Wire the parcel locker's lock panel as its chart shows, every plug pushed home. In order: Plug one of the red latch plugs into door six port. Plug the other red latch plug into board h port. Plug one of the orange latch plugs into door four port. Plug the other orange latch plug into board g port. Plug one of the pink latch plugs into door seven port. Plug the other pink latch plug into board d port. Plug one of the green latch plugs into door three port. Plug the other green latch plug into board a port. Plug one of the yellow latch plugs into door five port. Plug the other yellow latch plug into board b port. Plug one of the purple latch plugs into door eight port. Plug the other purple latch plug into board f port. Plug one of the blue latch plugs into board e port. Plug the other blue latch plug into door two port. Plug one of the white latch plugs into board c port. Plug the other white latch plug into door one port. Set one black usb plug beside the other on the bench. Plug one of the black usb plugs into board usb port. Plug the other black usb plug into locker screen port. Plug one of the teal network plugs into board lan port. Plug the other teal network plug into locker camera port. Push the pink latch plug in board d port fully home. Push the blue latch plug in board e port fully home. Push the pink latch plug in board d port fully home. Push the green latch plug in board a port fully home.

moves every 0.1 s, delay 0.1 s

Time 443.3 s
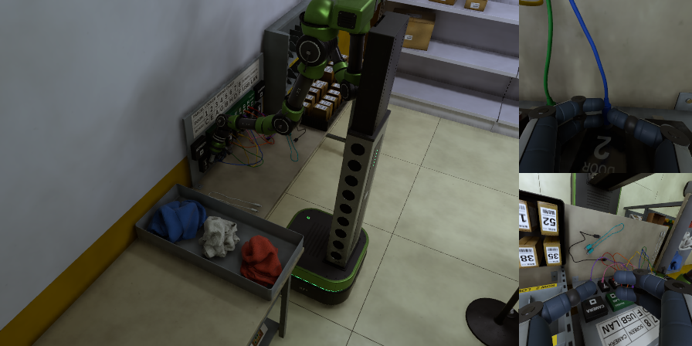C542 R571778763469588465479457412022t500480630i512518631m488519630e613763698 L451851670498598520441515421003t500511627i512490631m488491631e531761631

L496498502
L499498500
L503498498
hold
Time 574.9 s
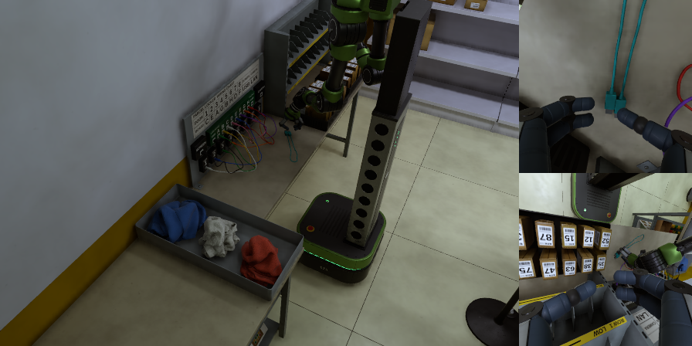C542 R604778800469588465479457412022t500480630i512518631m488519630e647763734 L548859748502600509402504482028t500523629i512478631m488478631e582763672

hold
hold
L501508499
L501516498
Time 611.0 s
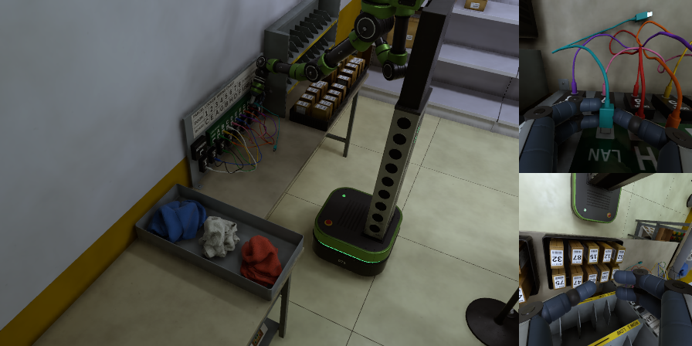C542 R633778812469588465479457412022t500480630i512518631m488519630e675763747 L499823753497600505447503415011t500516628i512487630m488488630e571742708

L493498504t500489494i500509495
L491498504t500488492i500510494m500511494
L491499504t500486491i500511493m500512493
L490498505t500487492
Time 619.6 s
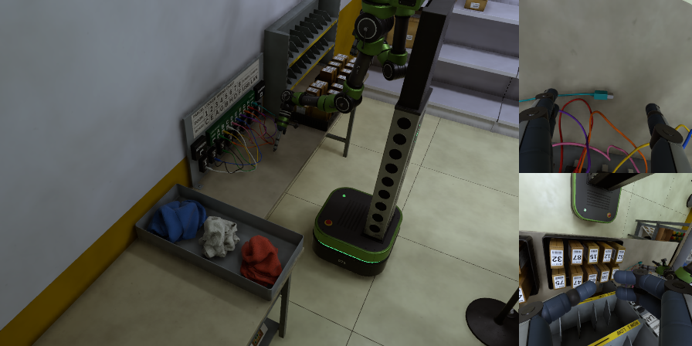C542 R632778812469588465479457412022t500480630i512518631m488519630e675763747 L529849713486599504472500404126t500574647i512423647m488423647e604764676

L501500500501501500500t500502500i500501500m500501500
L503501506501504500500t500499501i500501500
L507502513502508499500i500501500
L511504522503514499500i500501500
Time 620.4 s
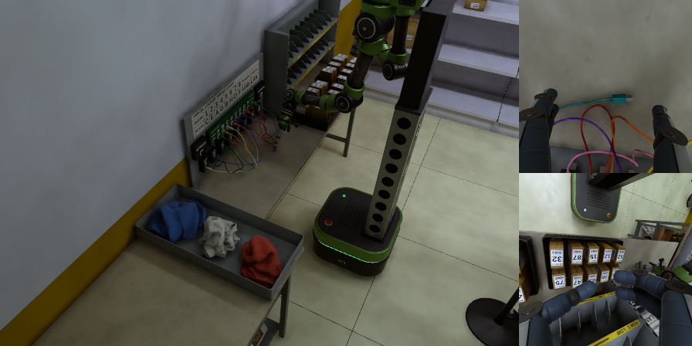C542 R633778812469588465479457412022t500480630i512518631m488519630e675763747 L534852723490599510452504413126t500576646i512425647m488426647e605764677

L507513525503512499500t500499499i500501499
L503515516t500499500
L501516508
L500513503
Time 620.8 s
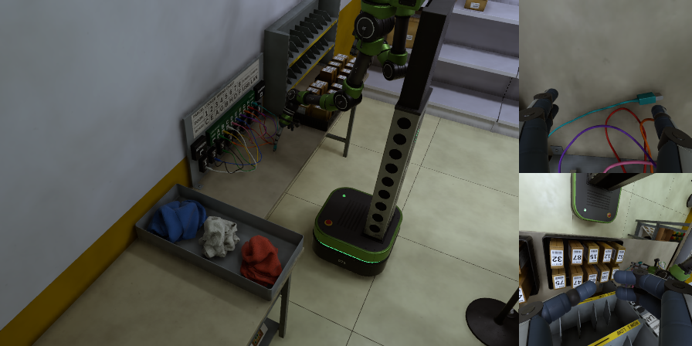C542 R632778812469588465479457412022t500480630i512518631m488519630e675763747 L536856731493599514441507420126t500575645i512427647m488426646e603763680

L501511500
L501508499
L501505499
L502502499
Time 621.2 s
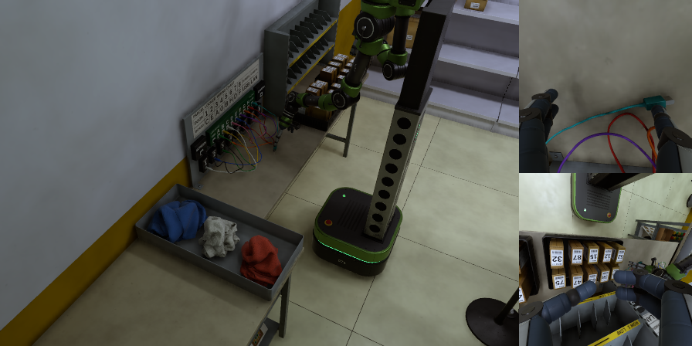C542 R632778812469588465479457412022t500480630i512518631m488519630e675763747 L536860731493599514440508420126t500575646i512426646m488426646e602763681

L503501498
L507501497
L511500496
L515500495
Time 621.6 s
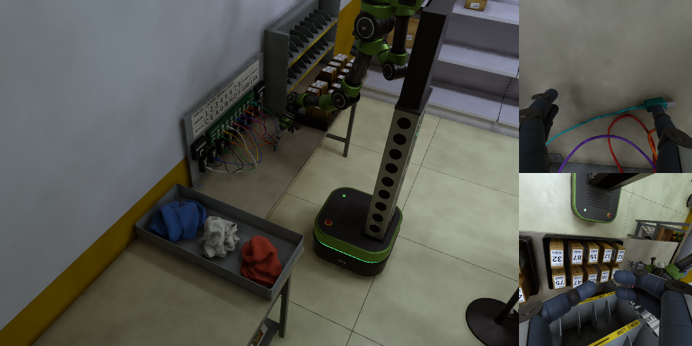C542 R633778812469588465479457412022t500480630i512518631m488519630e675763747 L537860731493599514440507420126t500576645i512426646m488426646e603763680

L517501494t500499500
L518501495
L519500495
L519499495
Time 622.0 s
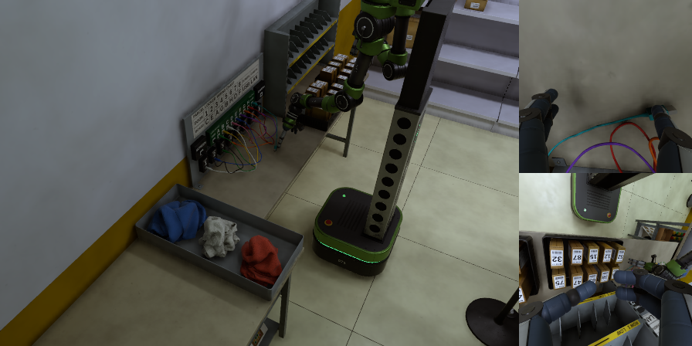C542 R633778812469588465479457412022t500480630i512518631m488519630e675763747 L543861729493599514440507420126t500575645i512426646m488426646e607764677

L518499495
L516500495
L513500496
L509500497
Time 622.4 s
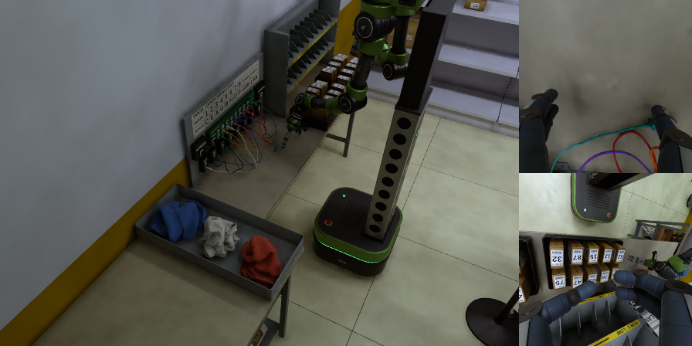C542 R633778812469588465479457412022t500480630i512518631m488519630e675763747 L548860728493599514440507420126t500575645i512426646m488426646e610765673

hold
hold
hold
hold
L496496497497499499500
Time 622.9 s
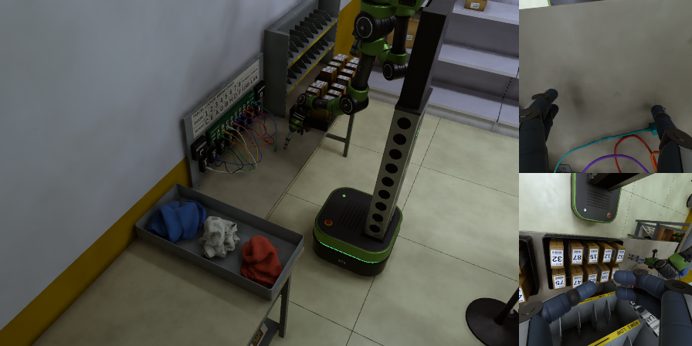C542 R632778812469588465479457412022t500480630i512518631m488519630e675763747 L550861728493599514440508420126t500575645i512426646m488426646e611765673

L490492494495497498500
L482487490491495497500
L476484485488493496500
L471485480487490497500
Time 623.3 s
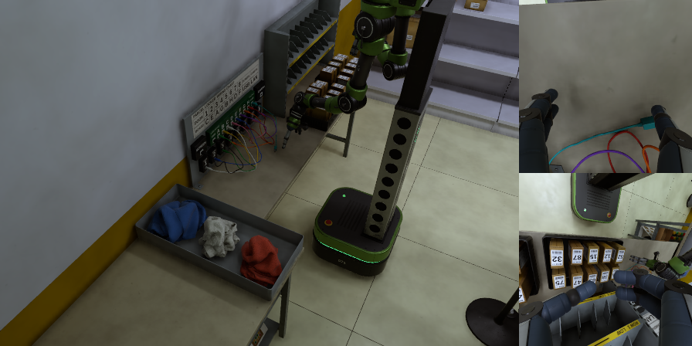C542 R633778812469588465479457412022t500480630i512518631m488519630e675763747 L545857725496600506444503417126t500575645i512426646m488426646e607764676

L467487474486487499500
L465491469486485502500
L464493467487485504500
L467497468488484504500
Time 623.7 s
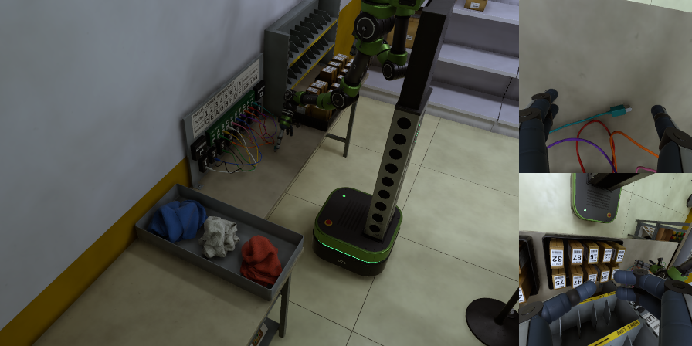C542 R632778812469588465479457412022t500480630i512518631m488519630e675763747 L532854714495599489460488409126t500575645i512426646m488426646e599762683

L470500471489485504500
L475503477491486504500
L481506483493489503500
L487510489496493502500
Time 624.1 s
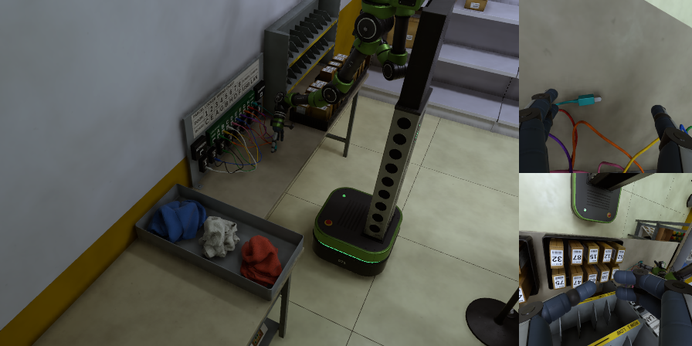C542 R632778812469588465479457412022t500480630i512518631m488519630e675763747 L524855707494598479473478406126t500575645i512426646m488426646e589758689

L493513493
L497514496
L499513498
L500509499
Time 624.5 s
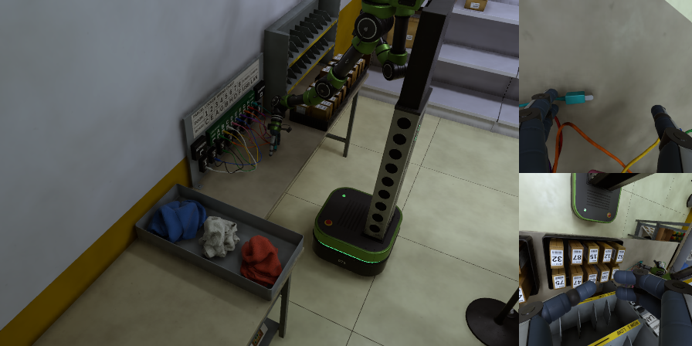C542 R632778812469588465479457412022t500480630i512518631m488519630e675763747 L522860705494597477476476406126t500575645i512426646m488426646e582755693

hold
L501501496500499500500
L500500492500498500500
L500499487
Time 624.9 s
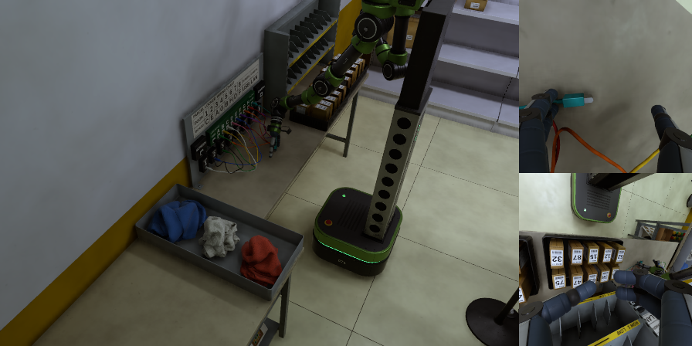C542 R632778812469588465479457412022t500480630i512518631m488519630e675763747 L522861704494597477478476405126t500575645i512426646m488426646e581754694

L500499483500497500500
L502499479500495500500
L503499476500493500500
L506500472500491500500
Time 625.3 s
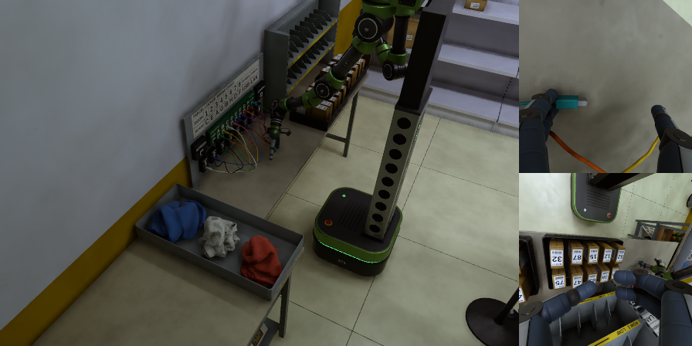C542 R633778812469588465479457412022t500480630i512518631m488519630e675763747 L523861697496597477483476404126t500575645i512426646m488426646e583756690

L508500470500490500500
L508500467500489500500
L508499465500490500500
L507499464500492500500
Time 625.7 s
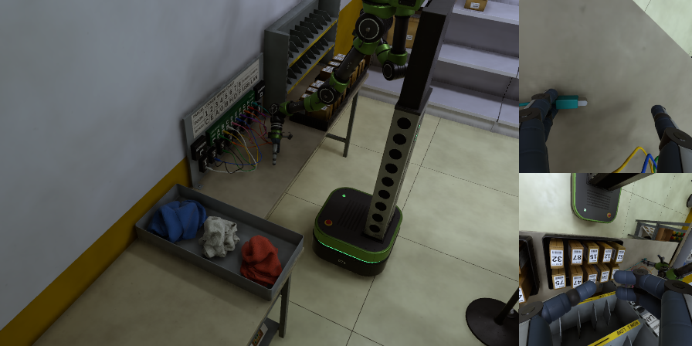C542 R632778812469588465479457412022t500480630i512518631m488519630e675763747 L525861688499597477493477403126t500575645i512426646m488426646e586759683

L505499464500493500500
L505500463499494500500
L503500464499495500500
L503500465
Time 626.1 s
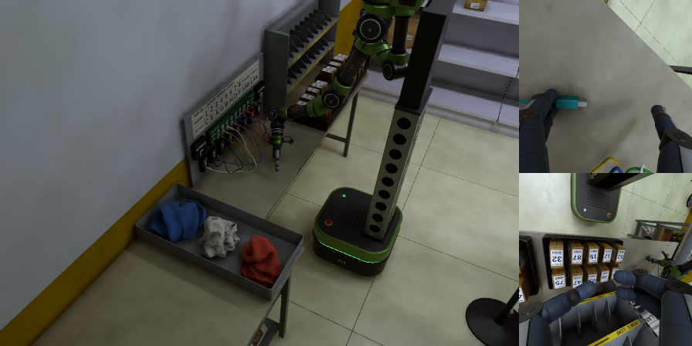C542 R632778812469588465479457412022t500480630i512518631m488519630e675763747 L526861676501597476500476403126t500575645i512426646m488426646e590761678

L502499466500498501500
L502500468
L501499472
L500500476
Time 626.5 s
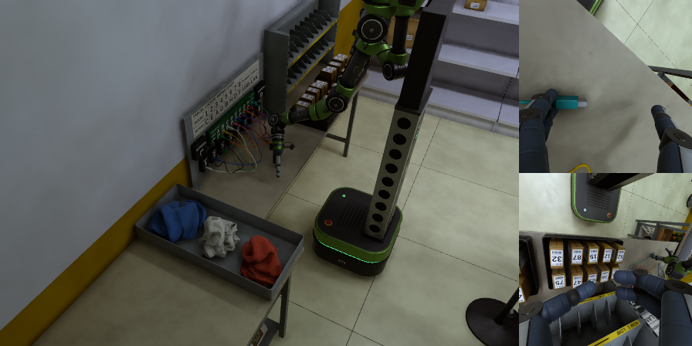C542 R632778812469588465479457412022t500480630i512518631m488519630e675763747 L526861666501597477502477403126t500575645i512426646m488426646e594762674

L500499480
L500499484
L500500487
hold
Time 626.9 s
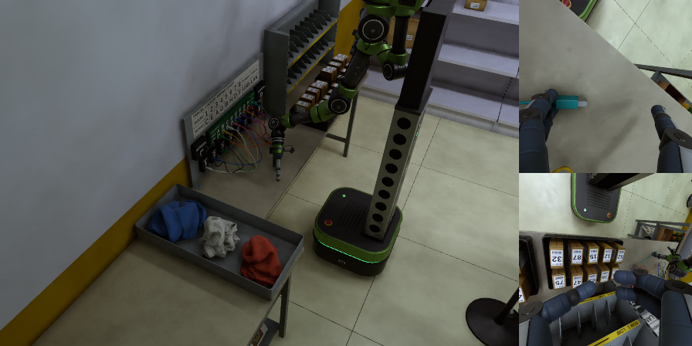C542 R632778812469588465479457412022t500480630i512518631m488519630e675763747 L526861660500597477502477403126t500575645i512426646m488426646e595763672

L501500495
L501499498
hold
hold
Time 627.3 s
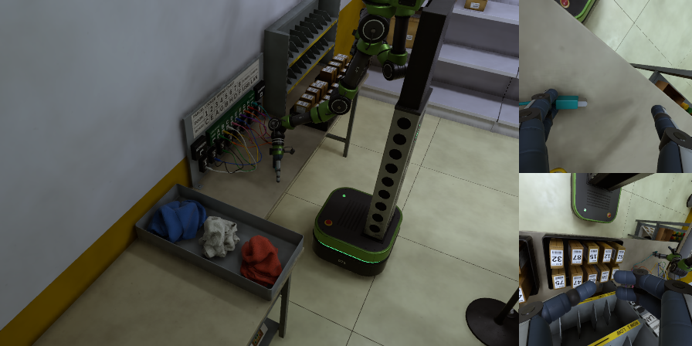C542 R632778812469588465479457412022t500480630i512518631m488519630e675763747 L526861659500597477502477403126t500575645i512426646m488426646e595763672

hold
hold
L501499502
L501498504
L501495506500501503500
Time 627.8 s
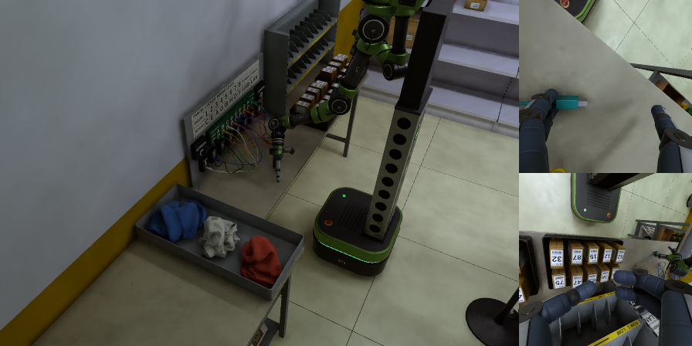C542 R632778812469588465479457412022t500480630i512518631m488519630e675763747 L526861659500597476502476403126t500575645i512426646m488426646e595763672

L502490506500502507500
L503486504500503512500
L503483502500504516500
L503484499500504517500
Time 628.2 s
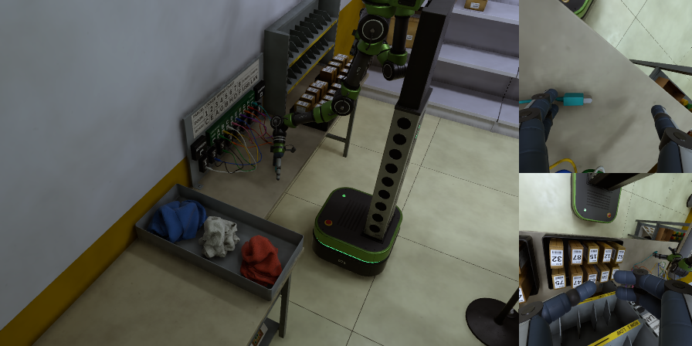C542 R632778812469588465479457412022t500480630i512518631m488519630e675763747 L526858661492597476502476403126t500575645i512426646m488426646e604764670

L503486497500504517500
L502491497500503512500
L502495498
hold
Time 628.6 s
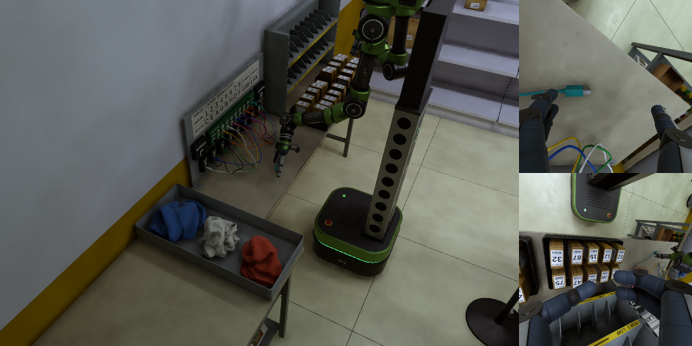C542 R633778812469588465479457412022t500480630i512518631m488519630e675763747 L526854661475594477502477403126t500575645i512426646m488426646e613765667

hold
hold
hold
L498502494504502503500
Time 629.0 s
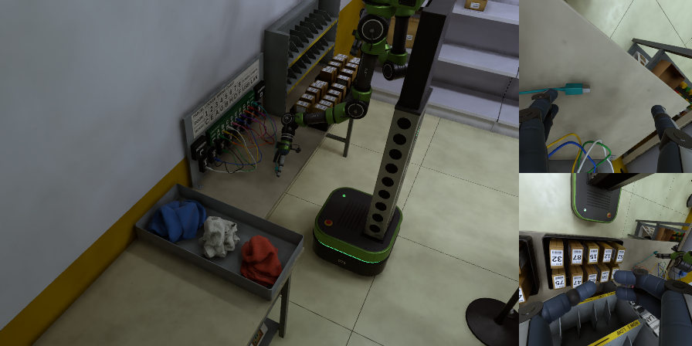C542 R632778812469588465479457412022t500480630i512518631m488519630e675763747 L526853661474594477502477403126t500575645i512426646m488426646e614765667

L494505489509503506500
L492508484513505508500
L491508482514505509500
L491507483513505509500
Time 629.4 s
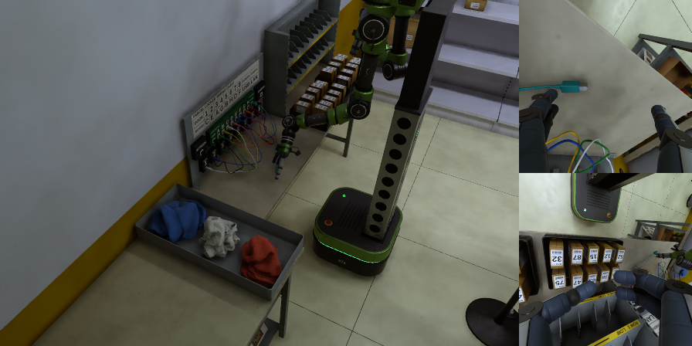C542 R632778812469588465479457412022t500480630i512518631m488519630e675763747 L524856657466594490499488401126t500575645i512426646m488426646e618765666

L493507486511505508500
L495508491508503505500
L498509496504502503500
L500509498
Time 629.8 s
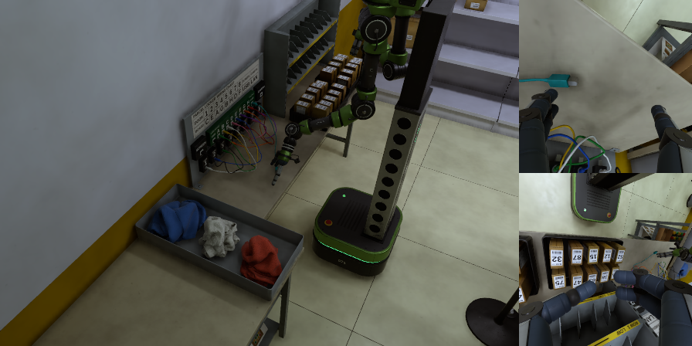C542 R633778812469588465479457412022t500480630i512518631m488519630e675763747 L522858654460592500495498400126t500575645i512426646m488426646e620765666

L501508499
L500505500
L500502500
L498501500i500501501
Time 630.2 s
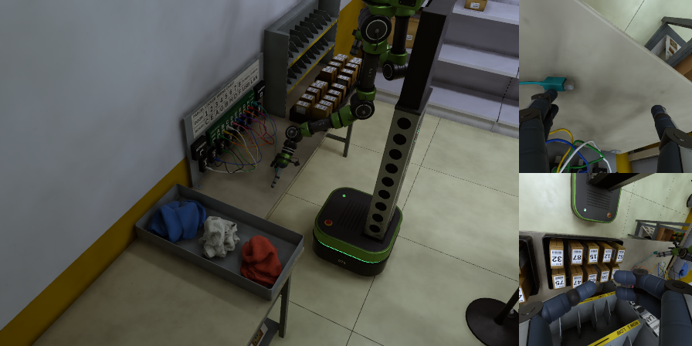C542 R633778812469588465479457412022t500480630i512518631m488519630e675763747 L521860653459591502494499400126t500575645i512425646m488426646e619765666

L497501500i500501501
L495501500
L495501500
L495501500i500502501
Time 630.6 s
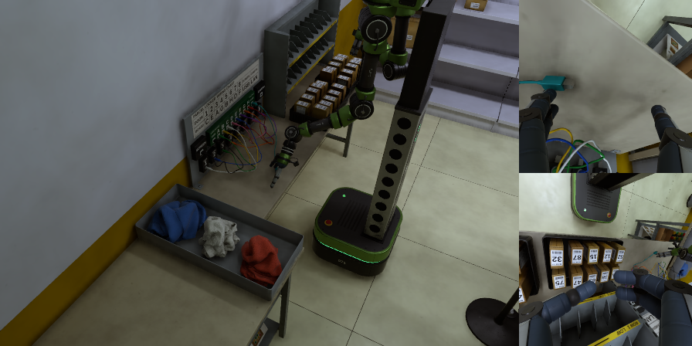C542 R633778812469588465479457412022t500480630i512518631m488519630e675763747 L520860653459591502494499400126t500575645i512425646m488426646e617765666

L496501500
Li500503501
hold
Li500503501
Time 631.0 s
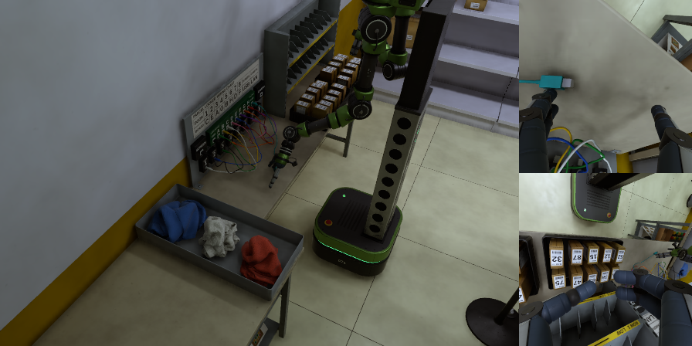C542 R632778812469588465479457412022t500480630i512518631m488519630e675763747 L518861654459591501495499400126t500575645i512425646m488426646e616765666

hold
hold
Li500502502
L500500499
L499500499
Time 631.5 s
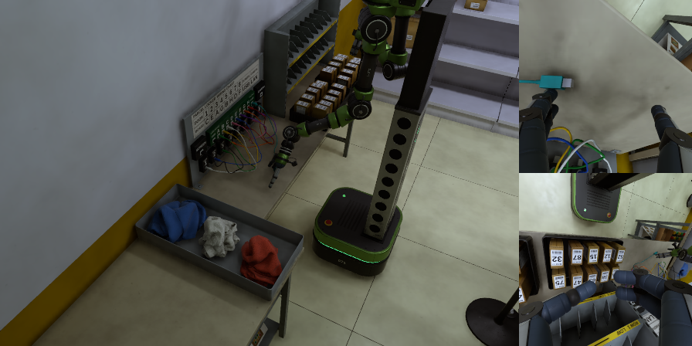C542 R632778812469588465479457412022t500480630i512518631m488519630e675763747 L518861654460591501495499400126t500575645i512426647m488426646e616765666

L497501500
L496502500
L495502500i500502500
L495503500
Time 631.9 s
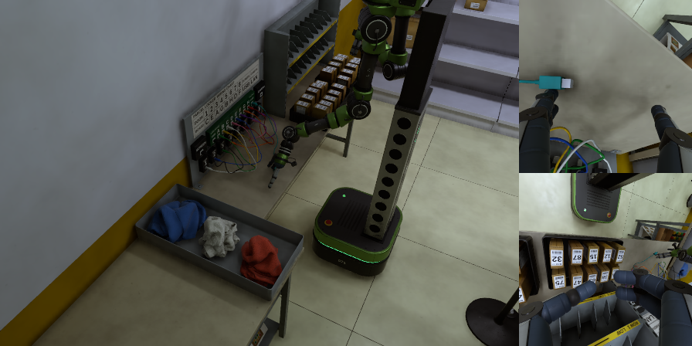C542 R632778812469588465479457412022t500480630i512518631m488519630e675763747 L517861654460591501495499400126t500575645i512427648m488426646e614765666

L494502500i500500499
L493501500i500498499
L493497500499500499500i500498499
L494492500497500497500
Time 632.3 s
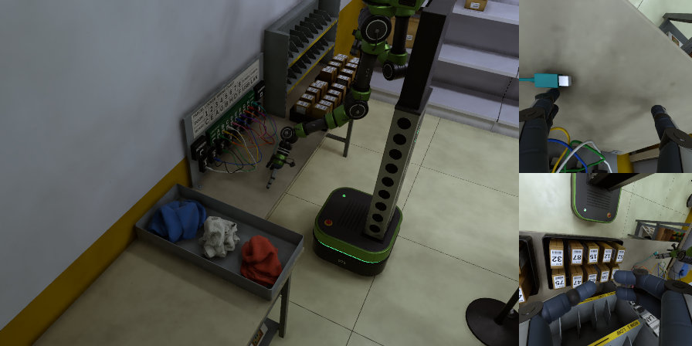C542 R632778812469588465479457412022t500480630i512518631m488519630e675763747 L515862654460591501495499400126t500575645i512427647m488426646e611765667

L497484500495499495500
L500476501493499494500
L505472501492499493500
L508472502492499492500
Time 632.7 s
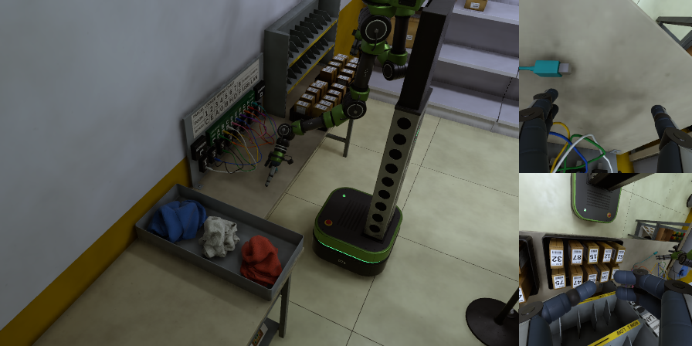C542 R632778812469588465479457412022t500480630i512518631m488519630e675763747 L514856654466594494495492400126t500575645i512426647m488426646e611765667

L509478501494499493500
L506486501496500495500
L504494500
hold
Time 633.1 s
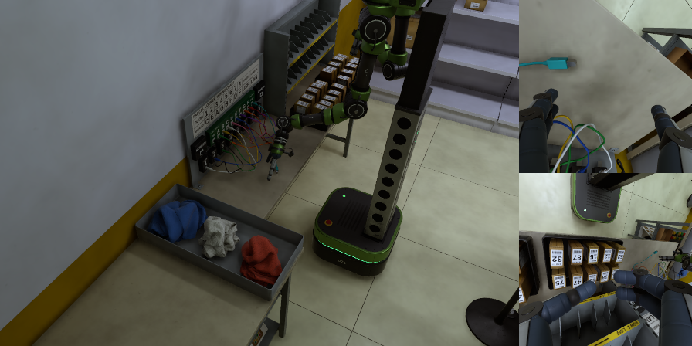C542 R632778812469588465479457412022t500480630i512518631m488519630e675763747 L517850654472595489495487401126t500575645i512426647m488426646e612765667

hold
hold
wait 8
L506490501502500501500t500496500i500504500m500506501
L511479504503501501500t500488500i500512500m500513501
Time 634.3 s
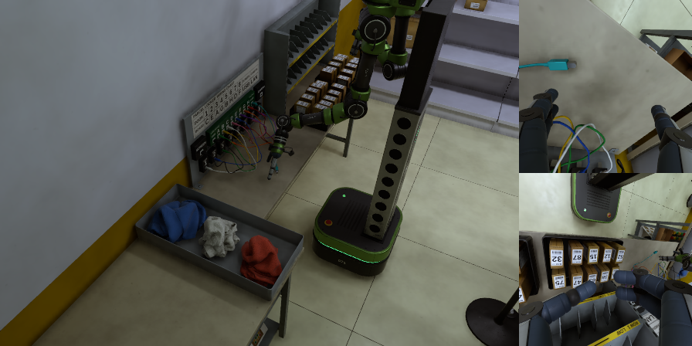C542 R632778812469588465479457412022t500480630i512518631m488519630e675763747 L517849654472595489495487401126t500573646i512429647m488429647e612765667

L519466507506501500500t500488500m500513500
L524455509508502497500t500489500i500510500m500511500
L529445511512504494500t500489499i500510499m500510499
L532437512516506490500t500489500i500511500m500511500
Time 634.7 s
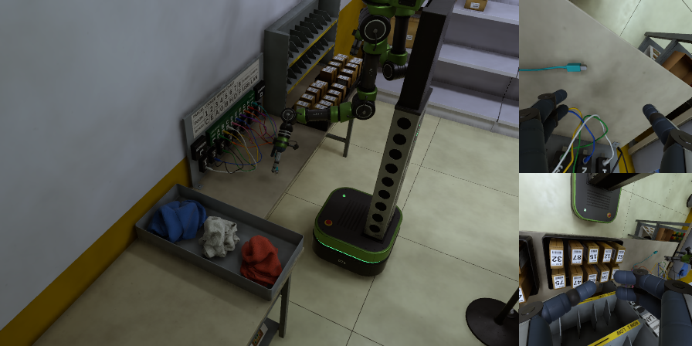C542 R633778812469588465479457412022t500480630i512518631m488519630e675763747 L525834658475597499492497400097t500557646i512443647m488444647e623765665

L535432513519510487500t500489500i500511500m500511500
L536429514522514485500t500488498i500512499m500512498
L536429514523519485500t500488494i500511495m500512493
L536429514523523487500t500488489i500512491m500512489
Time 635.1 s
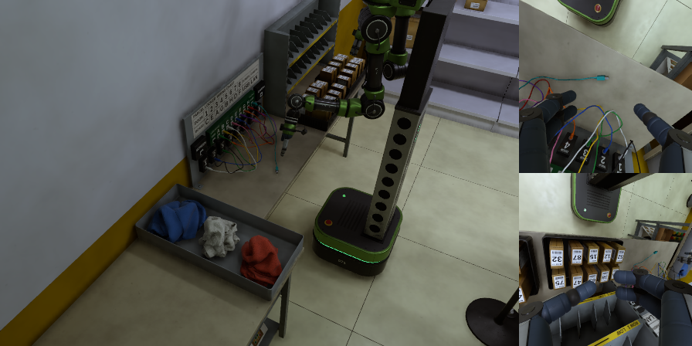C542 R633778812469588465479457412022t500480630i512518631m488519630e675763747 L536814662490597522481519404071t500545644i512456645m488457645e631764666

L536429514521528490500t500487486i500513485m500512486
L536431514519531494500t500488489i500512488m500511490
L533437513515530498500t500489493i500510492m500511494
L530444512511527502500t500490498i500510498m500510498
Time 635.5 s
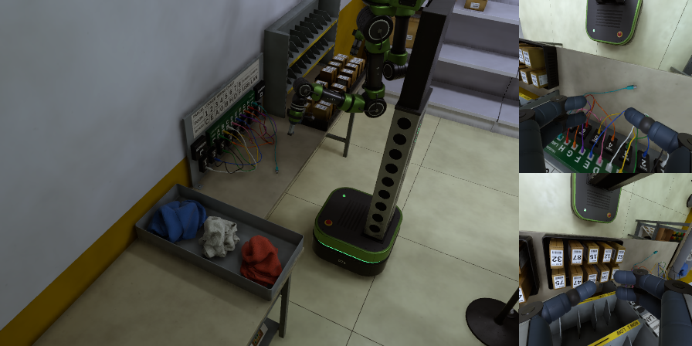C542 R632778812469588465479457412022t500480630i512518631m488519630e675763747 L547792667508590542455541421042t500530630i512471631m488471631e631764669

L524455510507521504500t500489499i500511499m500511499
L519465507504516504500t500496498i500504499m500503499
L513478504t500498500i500503500m500502500
Lt500497499i500502499m500502499
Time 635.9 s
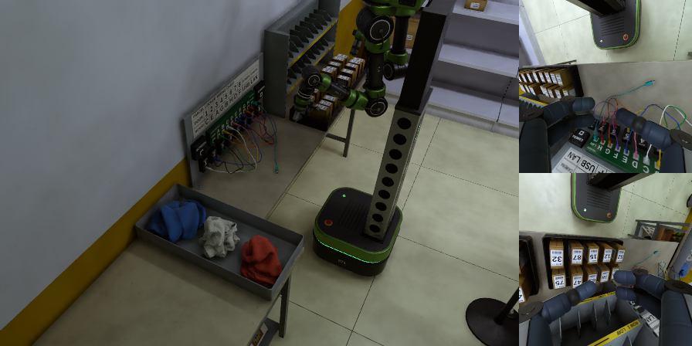C542 R633778812469588465479457412022t500480630i512518631m488519630e675763747 L555778670513588545438543434026t500522629i512479630m488479630e632763669

L503496501t500491497i500507498m500507498
Lt500499500i500501500m500501500
Lt500495498i500505499m500505499
Lt500503502i500499501m500499501
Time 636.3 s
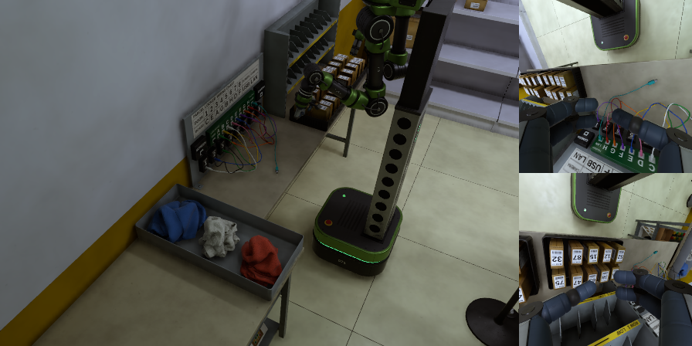C542 R632778812469588465479457412022t500480630i512518631m488519630e675763747 L555778671513588545437543435016t500516627i512483629m488484629e632763669

Lt500502502i500500501
hold
Lm500499501 B505508500
B513521500
B521533499
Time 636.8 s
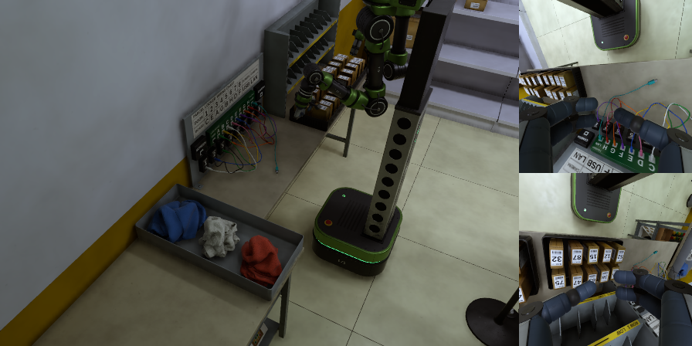C542 R630778811468588464480457412022t500480630i512518631m488519630e671763745 L553777669513588545437542435020t500519629i512482630m488482630e628763667

B525540499
B525540500
B521534500
B514522500
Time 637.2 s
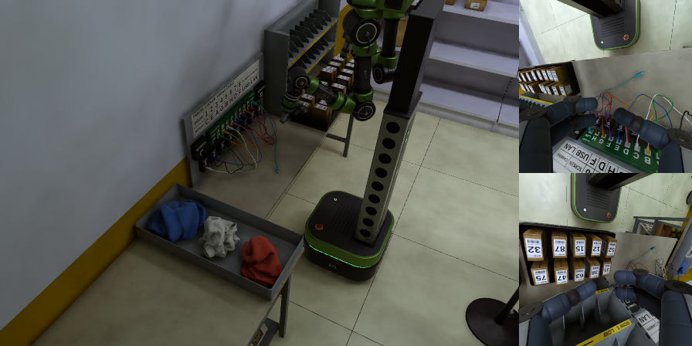C542 R612777800469588465479458412022t500480630i512518631m488519630e654763735 L534778659514588546438544435020t500519629i512482630m488482631e611764658

hold
hold
hold
hold
